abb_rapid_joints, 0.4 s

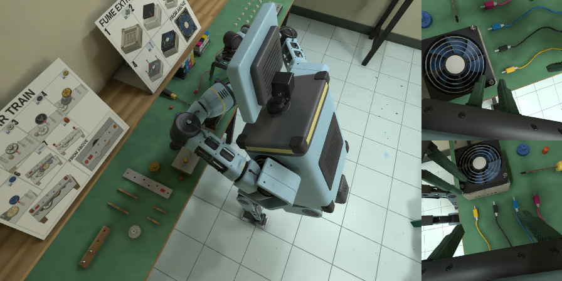R joints 108 65 -62 119 108 -80 -37, 451 -219 904, 1 50 -86, 100 0 1, 110. L joints 141 0 -96 112 82 -74 85, 392 -113 882, 32 -19 -93, -50 -86 0, 24. Torso joints 302. Base. Camera 119 595 1892, 21 -43 -88, -90 -43 0
T_ROB_R: MoveAbsJ [108.0,64.6,-62.2,118.8,108.2,-80.4,-36.6], vmax, fine, tool0;
T_ROB_R: g_MoveTo 110.0;
T_ROB_L: MoveAbsJ [141.4,-0.3,-96.5,112.1,81.6,-74.4,85.2], vmax, fine, tool0;
T_ROB_L: g_MoveTo 23.8;
Set_torso [301.7];
Set_base [0.0,0.0,0.0];

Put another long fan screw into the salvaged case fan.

T_ROB_L: MoveAbsJ [143.2,1.1,-94.5,112.2,84.3,-75.5,83.8], vmax, fine, tool0;
Set_base [0.0,-0.1,0.0];
